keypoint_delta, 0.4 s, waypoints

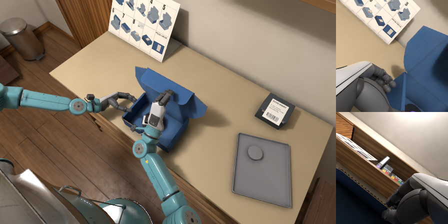R 8 616 423, 49 8 87, 5 -100 6, 0, tips 15 37 124, 21 51 125, 4 52 125. L -158 770 466, 94 23 -25, -17 -32 -93, 57, tips 20 -7 125, 21 -79 125, 4 -80 126. Base. Camera 833, 1 87 49, 100 -1 0

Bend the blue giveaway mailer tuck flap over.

R498468500494537492499525499t500496500i500504500m500504500 L498507502503512518496496477t494488500i500507500m500507500 B500500500
